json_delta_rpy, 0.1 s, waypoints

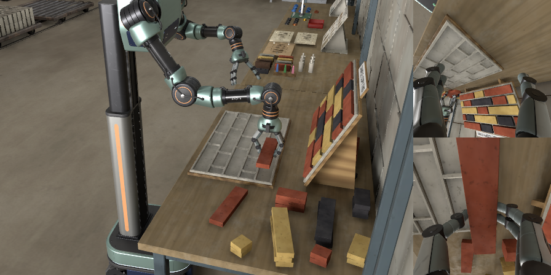R 569 -258 953, 1 -1 -100, 100 -10 1, 44, tips 0 -30 145, 12 31 146, -12 31 146. L 417 279 1032, 36 -40 -84, 74 67 -1, 126, tips 0 75 145, 12 -74 147, -12 -74 147. Base. Camera 621 -1708 1791, -17 86 -48, 98 20 0

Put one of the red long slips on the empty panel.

{"right": {"position": {"x": 1.8, "y": -5.4, "z": -1.2}, "rotation": {"roll": 0.5, "pitch": 0.2, "yaw": 0.1}, "grip": 0.23, "thumb": {"thumb_x": 0.0, "thumb_y": 25.1, "thumb_z": -8.1}, "index": {"index_x": 0.0, "index_y": -21.0, "index_z": -6.0}, "middle": {"middle_x": 0.0, "middle_y": -20.0, "middle_z": -5.1}}, "left": {"position": {"x": 2.1, "y": -4.3, "z": 1.0}, "rotation": {"roll": 0.5, "pitch": 0.2, "yaw": 0.1}}, "base": {"forward": -4.9, "left": 8.2, "turn_left": 1.1}}
